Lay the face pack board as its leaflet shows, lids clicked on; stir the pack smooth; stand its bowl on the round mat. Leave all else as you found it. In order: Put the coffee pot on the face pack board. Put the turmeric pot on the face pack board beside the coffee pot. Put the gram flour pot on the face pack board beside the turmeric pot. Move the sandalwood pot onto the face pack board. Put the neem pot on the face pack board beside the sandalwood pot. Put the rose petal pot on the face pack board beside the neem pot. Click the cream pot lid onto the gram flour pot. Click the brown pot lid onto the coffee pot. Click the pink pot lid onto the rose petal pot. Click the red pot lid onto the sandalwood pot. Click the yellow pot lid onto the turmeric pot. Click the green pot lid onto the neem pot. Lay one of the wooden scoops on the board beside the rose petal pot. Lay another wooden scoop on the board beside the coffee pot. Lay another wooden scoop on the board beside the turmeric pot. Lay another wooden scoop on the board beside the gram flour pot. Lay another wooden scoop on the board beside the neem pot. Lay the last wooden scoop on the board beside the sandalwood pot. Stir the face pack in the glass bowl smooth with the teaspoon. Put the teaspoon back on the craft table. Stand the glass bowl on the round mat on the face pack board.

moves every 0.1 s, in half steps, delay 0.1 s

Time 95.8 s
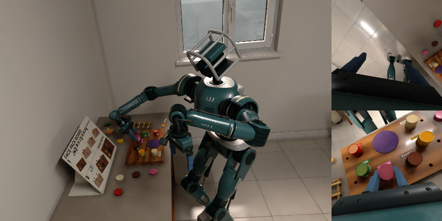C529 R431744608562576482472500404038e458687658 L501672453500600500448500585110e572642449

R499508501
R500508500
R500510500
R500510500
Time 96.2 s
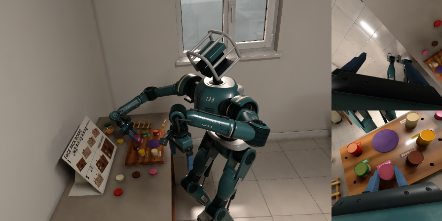C529 R431746608562576482472500404038e458688657 L501672453500600500448500585110e572642449

R500508500
R500508500
hold
R501502501500500500520
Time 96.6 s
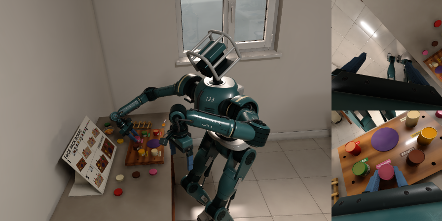C529 R431748608562577482472500404038e458689657 L501672453500600500448500585110e572642449

hold
R500500500
hold
hold
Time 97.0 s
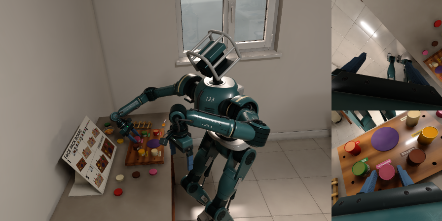C529 R431748608562577482472500404058e458689657 L501672453500600500448500585110e572642449

hold
R500488500
R499474499
R497456489500504503500
R495446476502510504506
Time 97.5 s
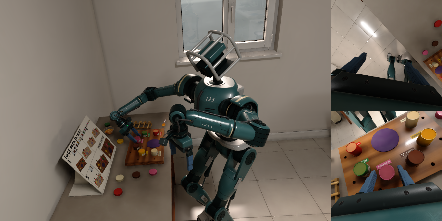C529 R431746608562576482472500404058e458688657 L501672453500600500448500585110e572642449

R490450452502520507500
R484464427504532510500
R477484403505542513500
R472500387507548515500
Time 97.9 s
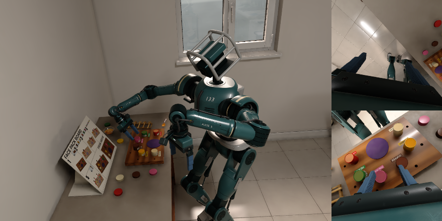C529 R429736599555580475459500409064e457685657 L501672453500600500448500585110e572642449

R472510382509552514500
R475516379512552514500
R475520382513552512500
R473522380513552512500
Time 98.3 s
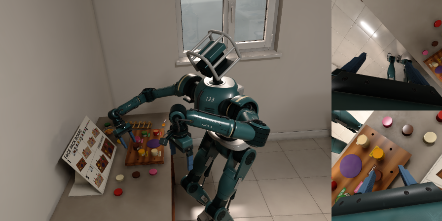C529 R424737575536586465430500429064e454688649 L501672453500600500448501585110e572642449

R472524385513552512500
R473526389514552511500
R472528390517554508500
R471528395517552505500
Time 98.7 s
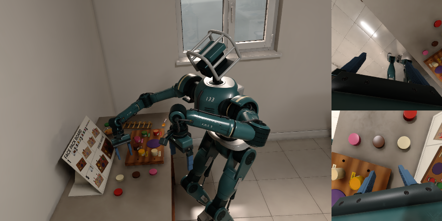C529 R419742551516592464409500458064e450690632 L501672453500600500448501585110e572642449

R472528404517548505500
R476526419514542505500
R483520442510530504500
R489514465507518501500
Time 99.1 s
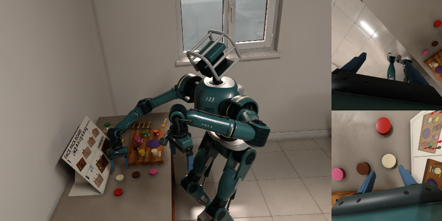C529 R413747530502596472400500491064e449690609 L501672453500600500448501585110e572642449

R495508485504510501500
hold
hold
hold
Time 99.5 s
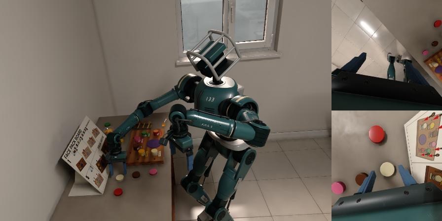C529 R412749525499597475400499501064e451689602 L501672453500600500448500585110e572642449

hold
R500514500
R500530500
R501538499
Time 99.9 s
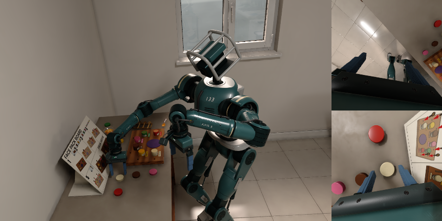C529 R412750525499597475400499500064e451690602 L501672453500600500448500585110e572642449

R500532500
R500520500
hold
hold
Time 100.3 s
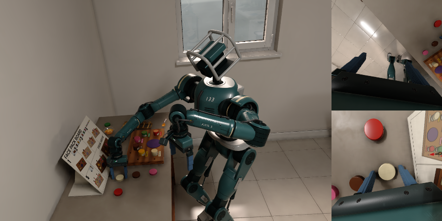C529 R412756525499597475400499500064e452692601 L501672453500600500448500585110e572642449

R500498500500500500471
hold
hold
hold
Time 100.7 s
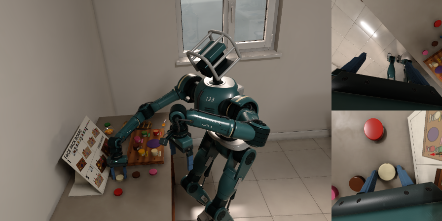C529 R412756525499597475400499500050e452692601 L501672453500600500448500585110e572642449

hold
hold
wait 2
R503494503
R507484507
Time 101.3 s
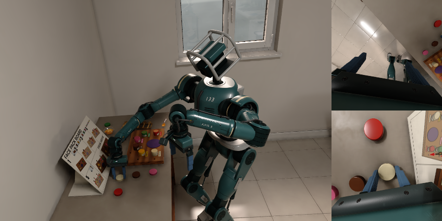C529 R412756525499597475400499500045e452692601 L501672453500600500448500585110e572642449

R517474517
R532466528
R550462543
R566460555
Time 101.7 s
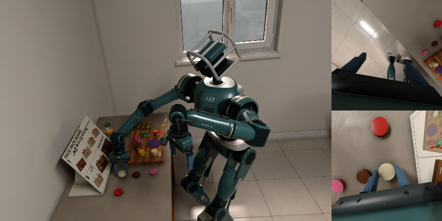C529 R417750529498597475400499501045e450691608 L501672453500600500448500585110e572642449

R578464566
R582470573
R585478576
R584480577
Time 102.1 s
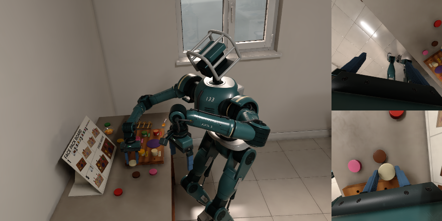C529 R433743543498597475400498501045e449690627 L501672453500600500448500585110e572642449

R587480577501502499500e515482586
R584482574
R578490566
R571500559
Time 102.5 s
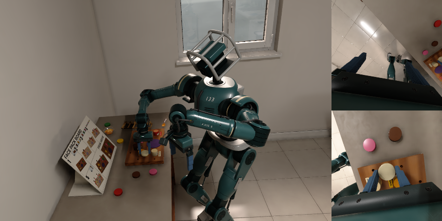C529 R450739559498597475400498502045e452687645 L501672453500600500448500585110e572642449

R556508545
R542512534
R523514519
R509512508
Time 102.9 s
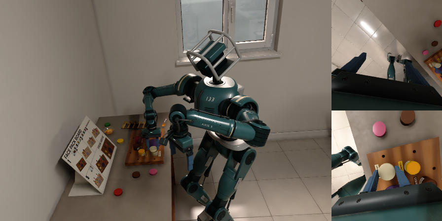C529 R461741568498597476400499502045e456686655 L501672453500600500448500585110e572642449

hold
R500502500
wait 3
R499502501
R499504501501500499500
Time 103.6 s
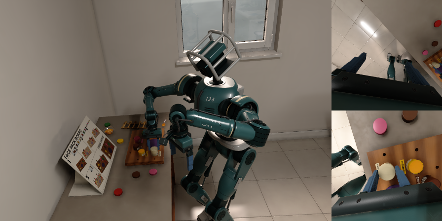C529 R461742568499597476400499501045e457686656 L501672453500600500448500585110e572642449

R500506500
R501508499
R501510499
R500510500
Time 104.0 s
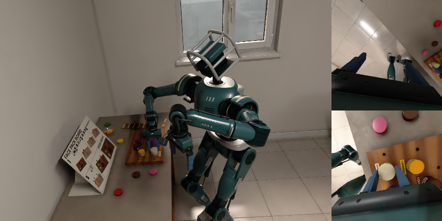C529 R461743568499597476400500501045e457687656 L501672453500600500448500585110e572642449

R500510500
R500510500
R500510500
R500510500
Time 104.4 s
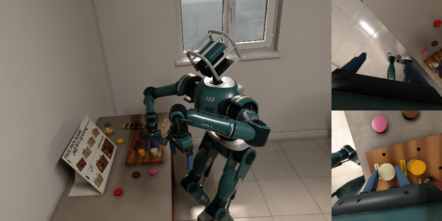C529 R461745568499597476400499501045e457687656 L501672453500600500448500585110e572642449

hold
R500510500500500500519
hold
hold
hold
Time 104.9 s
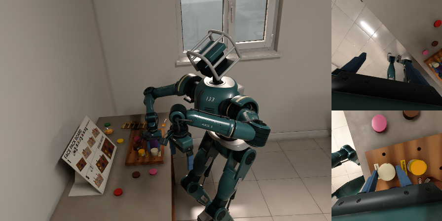C529 R461746568499597476400499501055e457688656 L501672453500600500448500585110e572642449

hold
hold
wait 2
R500490500
R499478499
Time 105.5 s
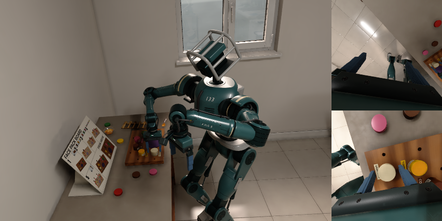C529 R461746568499597476400499501064e457688656 L501672453500600500448500585110e572642449

R491466489501500499500
R482464475504500498500
R468474453508500500500
R456492436513500501500
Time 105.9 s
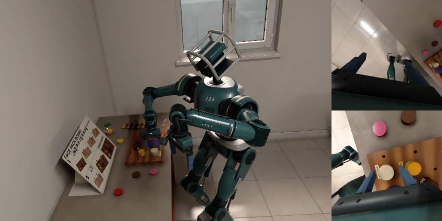C529 R460740566499597477400500501064e455687653 L501672453500600500448500585110e572642449

R446510421514500500500
R440522412516498501500
R436530411516498501500
R436534414516498501500
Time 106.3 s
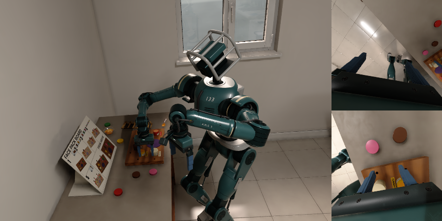C529 R449741550500599487400500501064e449689632 L501672453500600499448501585110e572642449

R443536423514500503500
R455532435511500503500
R469526457509500503500
R481518474
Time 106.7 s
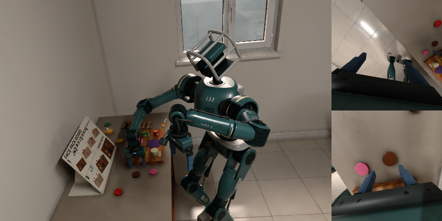C529 R438748534500600497400500500064e450690609 L501672453500600500448501585110e572642449

R490508488
R496502496
hold
R499502501500500500500
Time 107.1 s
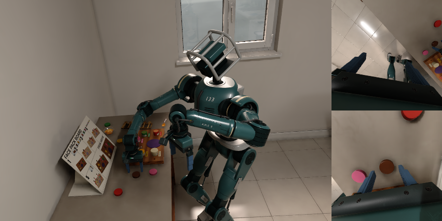C529 R435750530499600499400499500064e451690604 L501672453500600500448500585110e572642449

hold
hold
R500514500
R500528500
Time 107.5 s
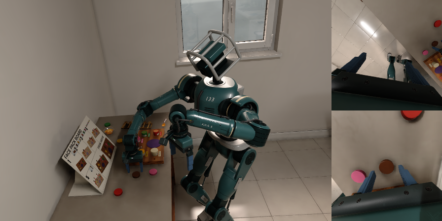C529 R435750531499600499400499500064e451690604 L501672453500600500448500585110e572642449

R501534499
R501530499
R501518499
hold
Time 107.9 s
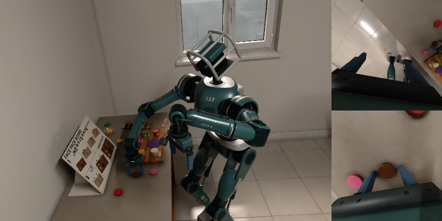C529 R435757530499600499400499500064e452693603 L501672453500600500448500585110e572642449

R500500500
R500500500500500500471
hold
hold
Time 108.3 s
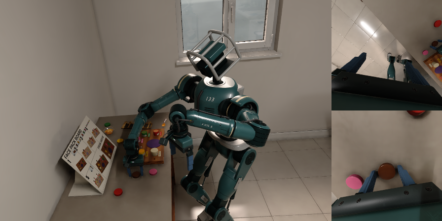C529 R435757530499600499400499500055e452693603 L501672453500600500448500585110e572642449

hold
hold
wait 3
R500492503
R500480508
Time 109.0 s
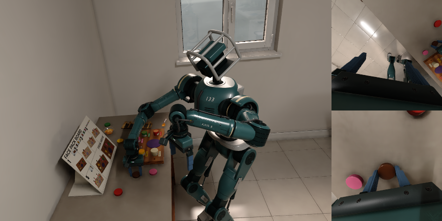C529 R435757530499600499400499500045e452693603 L501672453500600500448500585110e572642449

R496466527
R495454548
R493450574
R492452592
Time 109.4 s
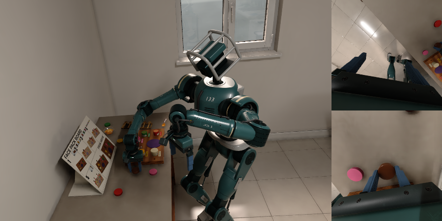C529 R435751536499600499400499500045e450690609 L501672453500600500448500585110e572642449

R491458605
R493464609501502499500
R493476612
R493484609
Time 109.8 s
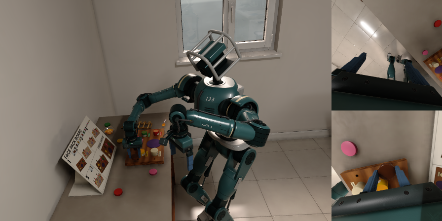C529 R433742556499600499400499501045e448686630 L501672453500600500448500585110e572642449

R491492608
R491498602
R491508582
R493516557500502500500
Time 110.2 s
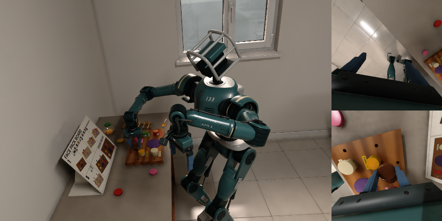C529 R431739578499600499400499501045e453682650 L501672453500600500448500585110e572642449

R498518531
R499512513
R500506503
hold
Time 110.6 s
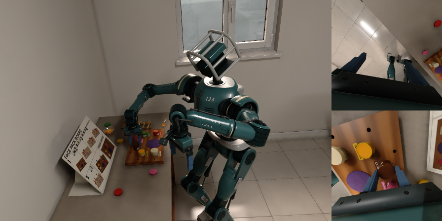C529 R431742586499600499400499502045e456682657 L501672453500600500448500585110e572642449

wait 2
R500500500
R500502503501500501500
R500506503
R501508501
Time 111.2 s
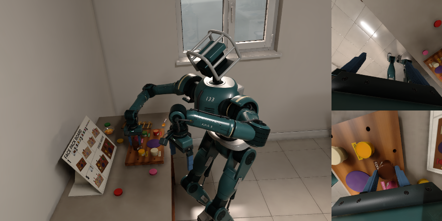C529 R431743587498600500400498502045e456682657 L501672453500600500448500585110e572642449

R501510499
R501510499
R500510500
R500510500
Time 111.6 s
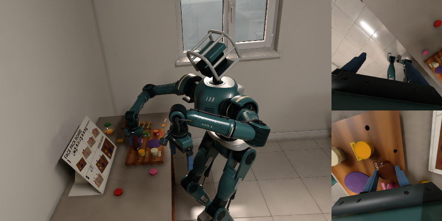C529 R431745587498600500400498502045e456682656 L501672453500600500448500585110e572642449

R500510500
R501510501
R500510503
R500510503500500500519
hold
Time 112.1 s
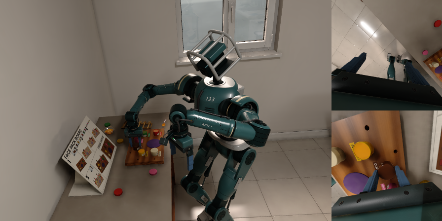C529 R431746586498600499400498502045e456683657 L502672453500600500448500585110e572642449

hold
hold
hold
hold
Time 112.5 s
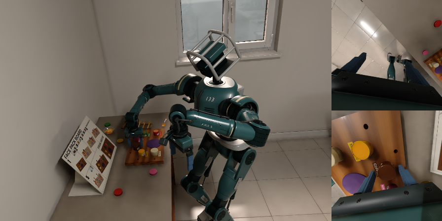C529 R431747587498600500400498502064e456683657 L501672453500600500448500585110e572642449

R500490497
R501478496
R508464483e491484492
R518458467
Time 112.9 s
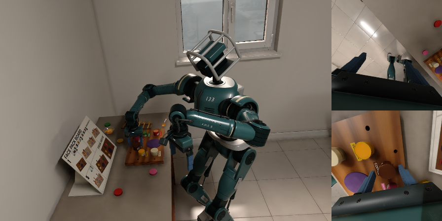C529 R431744586498600500400498502064e456682657 L501672453500600500448500585110e572642449

R530462443
R542472424
R550486410501498499500
R554500403
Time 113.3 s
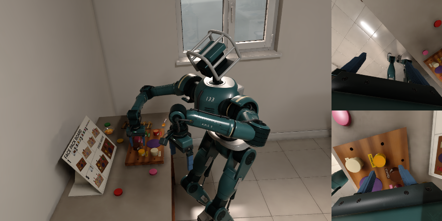C529 R438737573498600500400498502064e452681649 L501672453500600500448501585110e572642449

R554514400
R554524400
R553536401497498500500
R552542405
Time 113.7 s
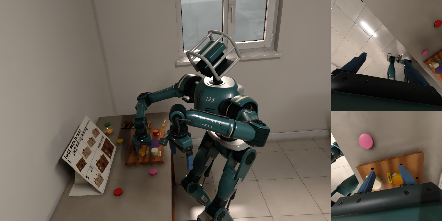C529 R449740553499600500400499501064e448686630 L501672453500600500448501585110e572642449

R546542417
R541538431
R527528454
R516518471
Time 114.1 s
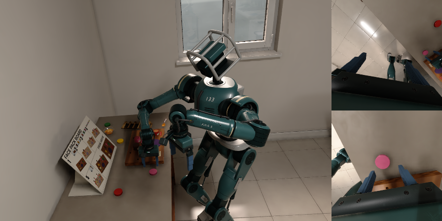C529 R458749536499600500400499500064e450692613 L501672453500600500448501585110e572642449

R507508487
hold
hold
hold
R500514500
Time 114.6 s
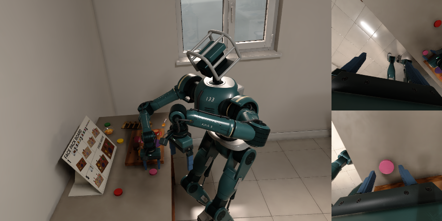C529 R460750534499600499400499500064e451693609 L501672453500600500448500585110e572642449

R501528499
R503534500
R500528500
R500518500
